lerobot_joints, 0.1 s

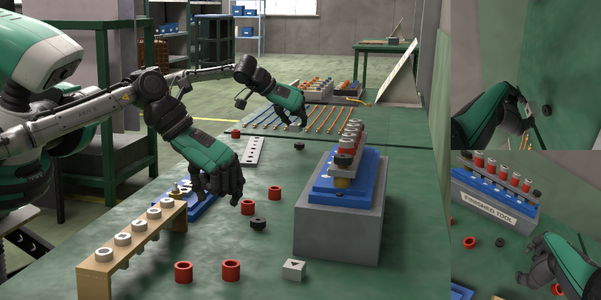R joints 128 49 -86 95 80 -75 57, 657 -164 87, 0 20 -98, 100 -9 -1, 27, tips 15 17 124, 15 76 125, 6 43 74, -10 40 66, -21 39 59. L joints 140 66 -106 84 62 -63 -4, 691 494 84, 16 62 -77, -97 24 -1, 13, tips 15 -28 124, 15 -67 125, 6 -44 65, -9 -41 57, -21 -41 52. Torso joints 80. Base. Camera 913 -1015 410, -26 93 -26, 96 28 0
{"right_j1.pos": 128.0, "right_j2.pos": 49.2, "right_j3.pos": -85.6, "right_j4.pos": 95.0, "right_j5.pos": 79.7, "right_j6.pos": -75.2, "right_j7.pos": 56.9, "right_grip.pos": 29, "right_thumb_x.pos": 15.2, "right_thumb_y.pos": 17.3, "right_thumb_z.pos": 124.2, "right_index_x.pos": 15.0, "right_index_y.pos": 76.2, "right_index_z.pos": 125.2, "right_middle_x.pos": 6.4, "right_middle_y.pos": 43.2, "right_middle_z.pos": 74.0, "right_ring_x.pos": -9.6, "right_ring_y.pos": 40.0, "right_ring_z.pos": 65.9, "right_little_x.pos": -21.3, "right_little_y.pos": 39.1, "right_little_z.pos": 59.4, "left_j1.pos": 139.5, "left_j2.pos": 66.2, "left_j3.pos": -106.5, "left_j4.pos": 84.2, "left_j5.pos": 62.1, "left_j6.pos": -62.9, "left_j7.pos": -4.2, "left_grip.pos": 13, "left_thumb_x.pos": 15.4, "left_thumb_y.pos": -27.7, "left_thumb_z.pos": 124.1, "left_index_x.pos": 15.1, "left_index_y.pos": -67.2, "left_index_z.pos": 124.8, "left_middle_x.pos": 6.5, "left_middle_y.pos": -43.6, "left_middle_z.pos": 64.5, "left_ring_x.pos": -9.5, "left_ring_y.pos": -41.2, "left_ring_z.pos": 57.1, "left_little_x.pos": -21.5, "left_little_y.pos": -40.8, "left_little_z.pos": 52.3, "t1.pos": 80.1, "forward.pos": 0.0, "left.pos": 0.0, "turn_left.pos": 0.0}

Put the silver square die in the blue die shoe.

{"right_j1.pos": 126.2, "right_j2.pos": 47.2, "right_j3.pos": -85.6, "right_j4.pos": 83.7, "right_j5.pos": 82.0, "right_j6.pos": -70.7, "right_j7.pos": 49.0, "right_grip.pos": 29, "right_thumb_x.pos": 15.3, "right_thumb_y.pos": 17.1, "right_thumb_z.pos": 124.2, "right_index_x.pos": 15.0, "right_index_y.pos": 75.3, "right_index_z.pos": 125.3, "right_middle_x.pos": 6.5, "right_middle_y.pos": 43.6, "right_middle_z.pos": 73.5, "right_ring_x.pos": -9.6, "right_ring_y.pos": 39.8, "right_ring_z.pos": 65.8, "right_little_x.pos": -20.7, "right_little_y.pos": 38.7, "right_little_z.pos": 59.8, "left_j1.pos": 141.1, "left_j2.pos": 66.4, "left_j3.pos": -106.2, "left_j4.pos": 93.9, "left_j5.pos": 59.0, "left_j6.pos": -70.5, "left_j7.pos": 5.5, "left_grip.pos": 0, "left_thumb_x.pos": 16.4, "left_thumb_y.pos": -43.5, "left_thumb_z.pos": 119.9, "left_index_x.pos": 17.4, "left_index_y.pos": -51.4, "left_index_z.pos": 120.2, "left_middle_x.pos": 6.5, "left_middle_y.pos": -44.6, "left_middle_z.pos": 62.7, "left_ring_x.pos": -10.0, "left_ring_y.pos": -41.8, "left_ring_z.pos": 56.5, "left_little_x.pos": -21.3, "left_little_y.pos": -41.3, "left_little_z.pos": 51.4, "t1.pos": 80.2, "forward.pos": 0.0, "left.pos": 0.0, "turn_left.pos": 0.0}
